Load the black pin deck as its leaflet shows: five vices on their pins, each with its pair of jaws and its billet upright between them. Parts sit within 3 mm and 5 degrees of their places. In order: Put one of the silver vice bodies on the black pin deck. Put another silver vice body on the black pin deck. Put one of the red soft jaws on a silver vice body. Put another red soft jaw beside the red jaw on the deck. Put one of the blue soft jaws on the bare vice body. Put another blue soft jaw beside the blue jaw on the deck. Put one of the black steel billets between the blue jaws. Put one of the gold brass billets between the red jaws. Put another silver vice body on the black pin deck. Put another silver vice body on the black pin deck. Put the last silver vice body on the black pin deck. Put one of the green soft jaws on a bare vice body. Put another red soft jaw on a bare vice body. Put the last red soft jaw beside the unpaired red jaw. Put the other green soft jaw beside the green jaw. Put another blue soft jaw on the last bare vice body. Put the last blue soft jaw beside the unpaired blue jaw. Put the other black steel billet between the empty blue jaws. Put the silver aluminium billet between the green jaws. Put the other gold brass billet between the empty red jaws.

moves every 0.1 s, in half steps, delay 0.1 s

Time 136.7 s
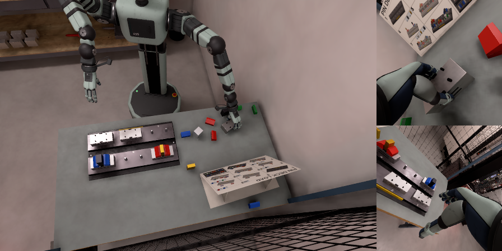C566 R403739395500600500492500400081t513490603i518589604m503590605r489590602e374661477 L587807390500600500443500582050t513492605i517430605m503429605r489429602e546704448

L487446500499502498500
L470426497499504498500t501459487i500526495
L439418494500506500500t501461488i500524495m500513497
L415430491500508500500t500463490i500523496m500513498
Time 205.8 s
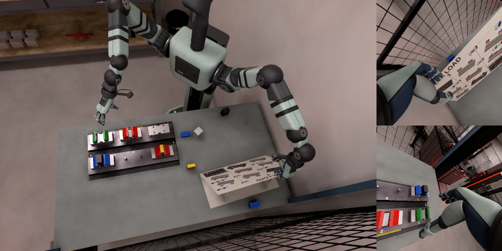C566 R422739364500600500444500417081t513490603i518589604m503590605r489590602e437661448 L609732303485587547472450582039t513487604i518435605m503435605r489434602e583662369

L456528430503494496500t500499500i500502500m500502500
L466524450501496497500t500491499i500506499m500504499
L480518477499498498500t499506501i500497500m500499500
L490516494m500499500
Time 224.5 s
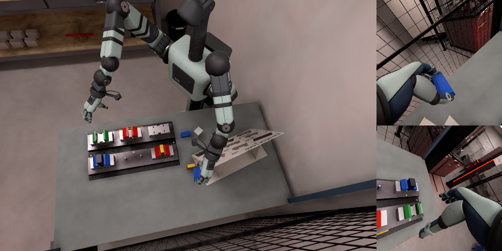C566 R408739366500600500432500427081t513490603i518589604m503590605r489590602e437661447 L525743298465594499496500600050t513491605i518429605m504428605r490435602e534652375

Lt502475495i499515499m500511498 B497475505
L495494509499500498500t501478496i500513499m500510498 B496466506
Lt501480497i500512499m500509498 B496459508
Lt501481497 B496451510
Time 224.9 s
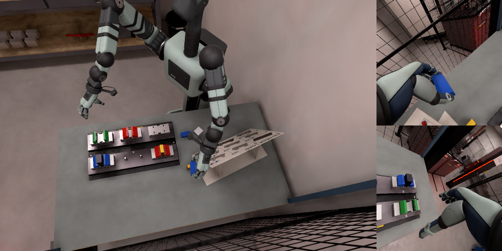C566 R402739372500600500433500426081t513490603i518589604m503590605r489590602e431661453 L519743307466594498495500600051t513491604i517428605m503428605r490435602e528652382

Lt501479497i500513499 B496446511
Lt501476496i500514499m500510499 B495442512
Lt502472494i499517498m500511498 B495439513
L500498504t502469493i499518498m500512498 B495436513
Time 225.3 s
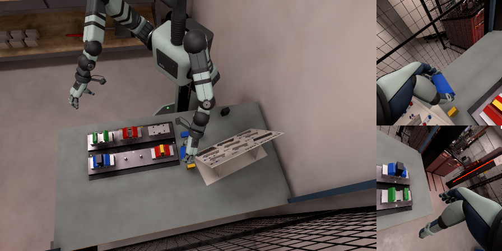C566 R388739385500600500435500424081t513490603i518589604m503590605r489590602e415661466 L508743324466594497491500600051t513492604i518429605m503428605r490435602e514652398

Lt502468493i499519498 B494434513
B494433514
Lt502469493 B494434514
Lt502471494i500518498 B495435513
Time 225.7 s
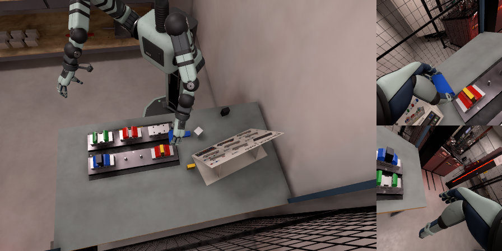C566 R371739400500600500438500421081t513490603i518589604m503590605r489590602e396661482 L493743344466594495487500599050t513491605i517428605m503428605r490435602e498652418

B495440512
Lt502473494i500517498 B495445511
Li500516498m501511498 B496449511
Lt501474495 B496456509
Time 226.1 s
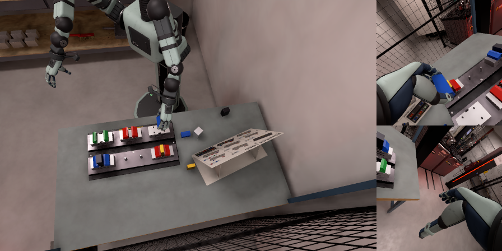C566 R355739414500600500441500419081t513490603i518589604m503590605r489590602e376661496 L479743361467594494484500599050t513491605i517428605m503428605r490435602e481652436

B497463508
B497471506
B498480504
Lt501475495i500515498 B499488502
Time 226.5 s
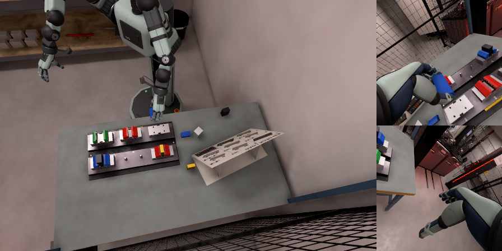C566 R346739421500600500443500418081t513490603i518589604m503590605r489590602e364661504 L471743372467594493482501598050t513491604i517429605m504428605r490435602e470652447

Li500515499
Lt501476496
Lt502476496i499514499
Lt502475496i499515499
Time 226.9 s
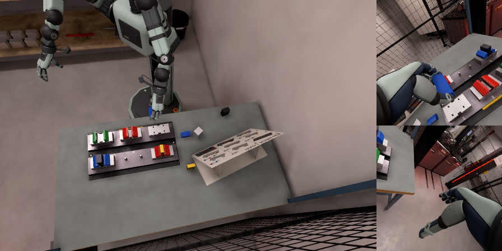C566 R345739421500600500443500418081t513490603i518589604m503590605r489590602e362661506 L470743372467594494481500598050t512491604i518429605m504428605r490435602e468652449

Lt502474495m500511498
hold
Lt502472494i500517498
Lt502470494i500518498m500512498
